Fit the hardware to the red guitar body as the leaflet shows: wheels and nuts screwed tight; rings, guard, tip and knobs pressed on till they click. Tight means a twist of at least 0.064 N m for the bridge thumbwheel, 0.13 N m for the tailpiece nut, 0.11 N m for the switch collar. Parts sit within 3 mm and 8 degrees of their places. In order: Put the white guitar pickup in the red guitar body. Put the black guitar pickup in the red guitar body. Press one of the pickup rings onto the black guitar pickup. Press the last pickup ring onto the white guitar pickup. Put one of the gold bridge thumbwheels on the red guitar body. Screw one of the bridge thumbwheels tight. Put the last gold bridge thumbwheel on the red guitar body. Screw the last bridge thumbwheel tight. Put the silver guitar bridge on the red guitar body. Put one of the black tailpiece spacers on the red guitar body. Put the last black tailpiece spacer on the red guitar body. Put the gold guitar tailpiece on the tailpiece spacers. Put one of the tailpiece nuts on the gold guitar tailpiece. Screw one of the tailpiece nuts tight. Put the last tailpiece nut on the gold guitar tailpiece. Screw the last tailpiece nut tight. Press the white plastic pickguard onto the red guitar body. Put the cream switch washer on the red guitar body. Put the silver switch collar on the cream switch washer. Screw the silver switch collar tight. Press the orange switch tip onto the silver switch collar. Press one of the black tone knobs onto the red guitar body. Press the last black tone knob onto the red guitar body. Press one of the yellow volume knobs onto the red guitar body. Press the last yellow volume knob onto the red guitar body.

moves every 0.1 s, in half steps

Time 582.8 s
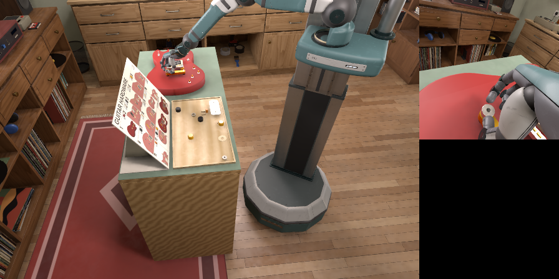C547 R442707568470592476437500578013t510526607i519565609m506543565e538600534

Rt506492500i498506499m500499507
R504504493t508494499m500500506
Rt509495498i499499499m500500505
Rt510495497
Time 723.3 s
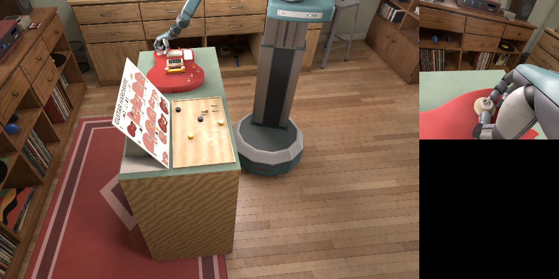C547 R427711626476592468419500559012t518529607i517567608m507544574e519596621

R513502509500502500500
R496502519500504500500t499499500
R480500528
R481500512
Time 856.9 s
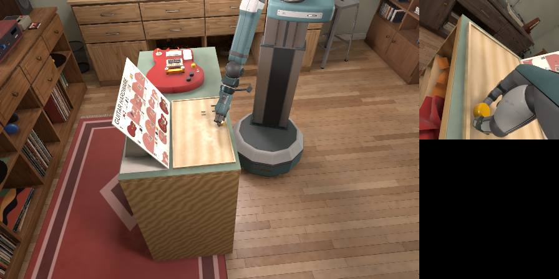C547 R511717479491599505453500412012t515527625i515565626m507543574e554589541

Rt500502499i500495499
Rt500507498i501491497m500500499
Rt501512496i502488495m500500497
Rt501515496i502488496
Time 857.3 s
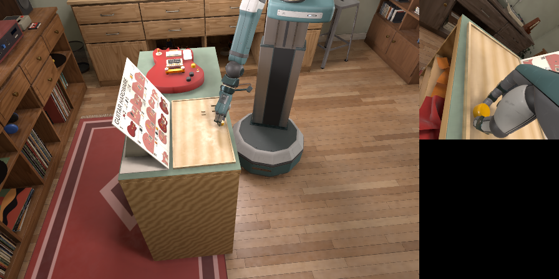C547 R511717479491599505453500412010t515528624i515562625m507544572e554589541

Ri502488496m500500497
Ri502487496m500500497
Rm500500497
R499496501m500500497
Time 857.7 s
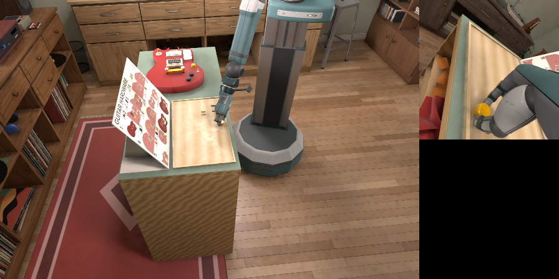C547 R511717479491599505453500412010t515528624i515562625m507544569e554589541

R497480506
R495464517500502500500m500500497
R488460546500508500500
R479468576500512500500m500500497
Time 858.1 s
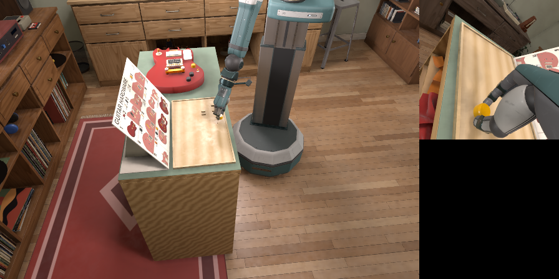C547 R509710485491599505450499413010t515528624i515562625m507544565e553583543

R471478596501516499500
R469484602501516499500
R469490602500518500500m500501498
R467492603500518500500
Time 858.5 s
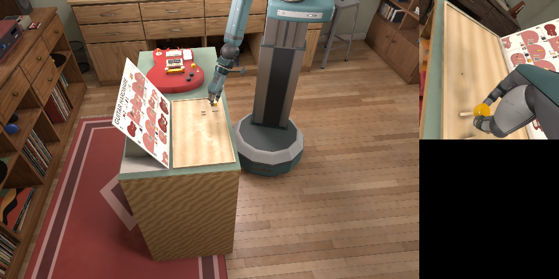C547 R503707505491599506440499420010t515528624i515562625m507545563e548575551

R469494605501518499500
R467492603501520499500
R467492606500520500500
R466492605501520501500
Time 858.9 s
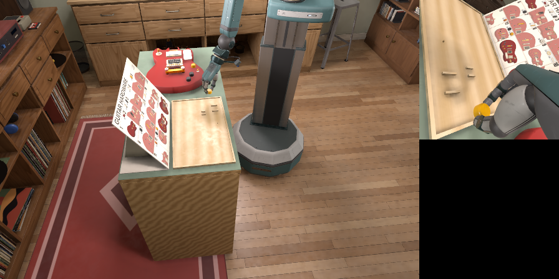C547 R497706526492599507429499430010t515528624i515562625m507545562e542570561

R467494606500522500500
R469494605501522499500
R467492603500522500500
R467492606501522501500
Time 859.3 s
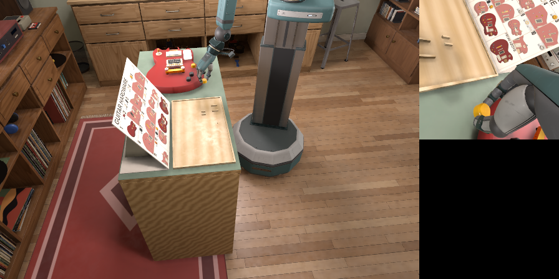C547 R491704547494599508419499442010t515528624i515562625m507545562e537567572

R467492606500524500500
R469492605501524499500
R469494599501522499500
R474494590501520501500
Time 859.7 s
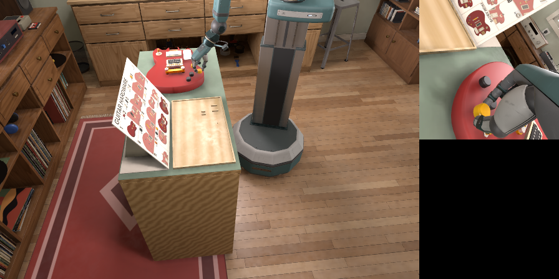C547 R485703567496599509410500456010t515528624i515562625m507545562e532565584

R480496569501516501500
R486496547500510500500
R491498524
hold
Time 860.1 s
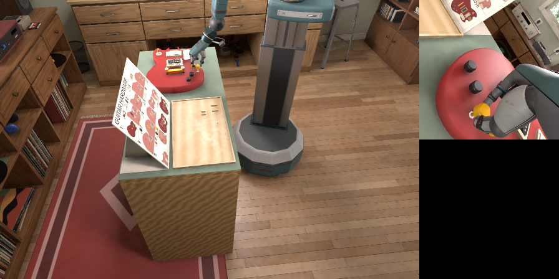C547 R483702575496599510408500462010t515528624i515562625m507545562e531564590

R499500504500500500500
hold
hold
hold
R503506497501498501500
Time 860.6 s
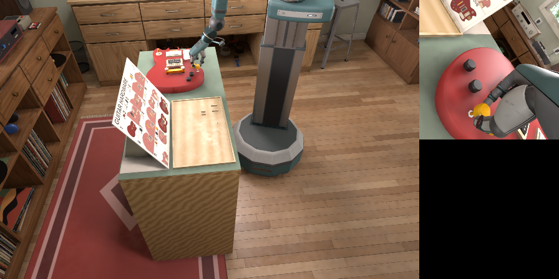C547 R483702576496599510408500462010t515528624i515562625m507545562e531564590

R503512494502496504500
R501514496
R501514499
R500510500
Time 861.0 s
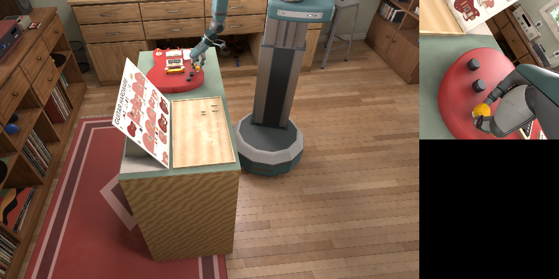C547 R483705575494599510408499460010t515528624i515562625m507545562e530567589

hold
hold
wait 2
R500506500
R500514500501498501500
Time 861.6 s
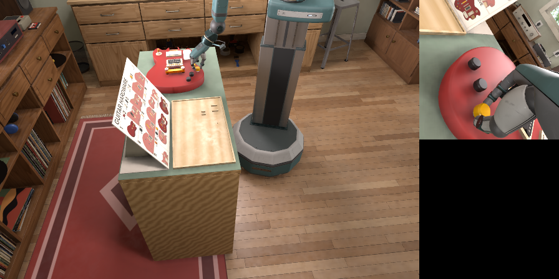C547 R483706575494599510408498460010t515528624i515562625m507545562e529567589

R500516500
R500512500
R500508500
hold
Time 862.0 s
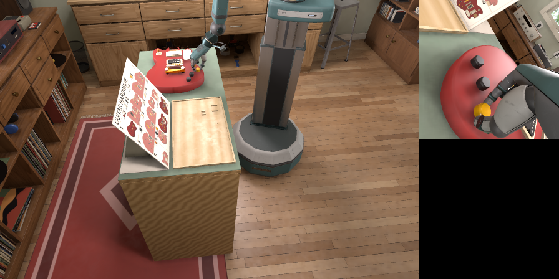C547 R483708575493599511409498459010t515529624i515562625m507545562e528569589

hold
R500500500
R500494500
hold
R500496500
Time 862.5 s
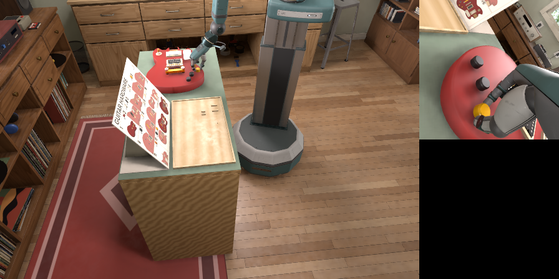C547 R483707575493599511409498459010t515528624i515562625m507545562e529569589

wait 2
Rt500510497i501490497
Rt500503499i500497499
Rt500499500i500501500
Rt500497500i500503500
Rt500495500i500505500
Rt500495500i500507500m500499505
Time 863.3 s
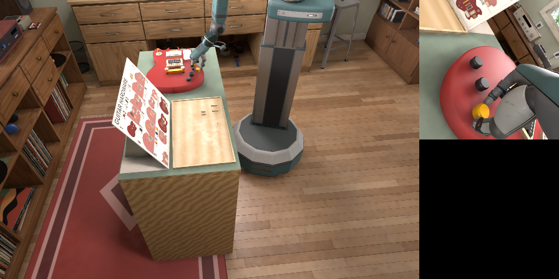C547 R483707575493599511409498459017t515524624i515567625m507545562e529568589

Rt500498500i500505500m500499506
Ri500502500m499501507
Rm499500506
Rm500500502
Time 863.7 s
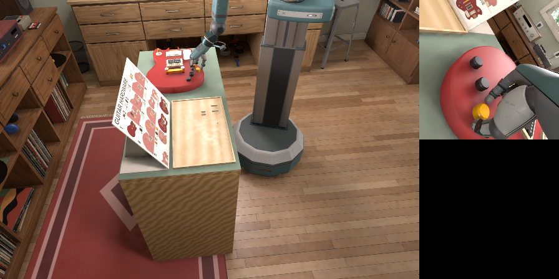C547 R483707575493599511409498459020t515523624i515570625m506544570e529568589

Rm500500502
Rm500500502
hold
Rm500500502
Rm500500502
R500496500t500494500i500506500
R504476501499502499500t500485500i500515500
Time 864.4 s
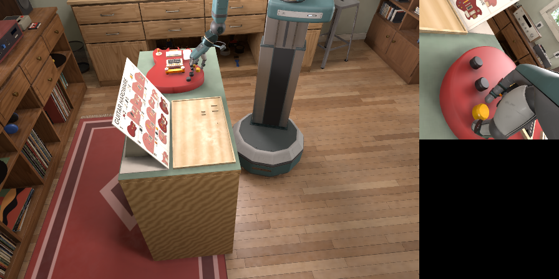C547 R483706575493599511409498459024t515520624i515574625m506544574e529568589

R511454502498504496500
R527432509497508494500
R543420515494510495500
R552414518493514496500
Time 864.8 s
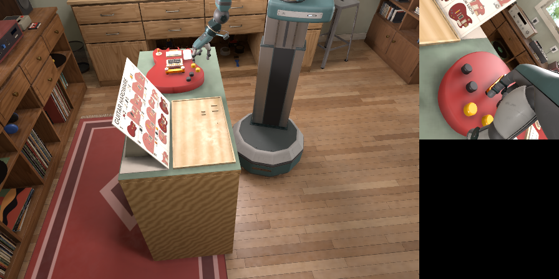C547 R490692577497600508406500465041t515508624i515585625m506544574e536556591

R553416516490514496500
R552418515490514496500
R549424515493514496500
R537440513494510497500
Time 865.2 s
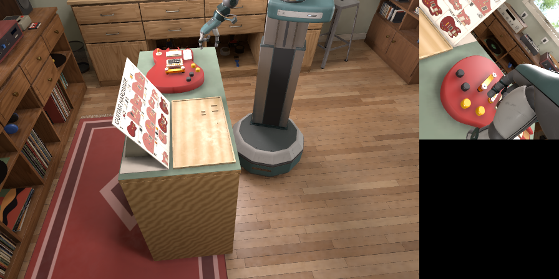C547 R500675580499600501403499474042t515508624i515585625m506544574e550540596

R524460509497506497500
R510482504499504499500
hold
R500500500
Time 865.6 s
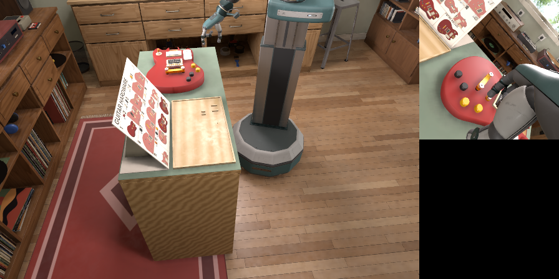C547 R502672580500600500403500477042t515508624i515585625m506544574e556536597

hold
hold
hold
hold
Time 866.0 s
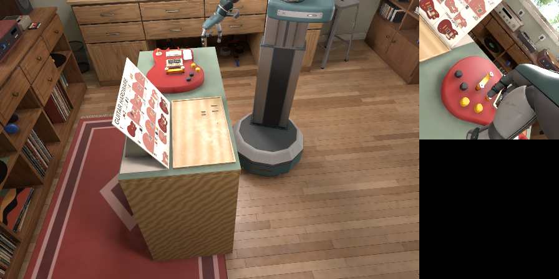C547 R502672581500600500403500477042t515508624i515585625m506544574e556535597

hold
hold
hold
hold
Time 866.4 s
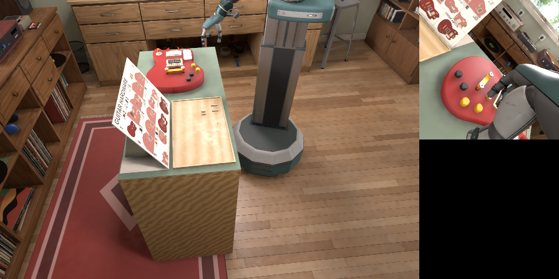C547 R502672581500600500403500477042t515508624i515585625m506544574e556536597

done
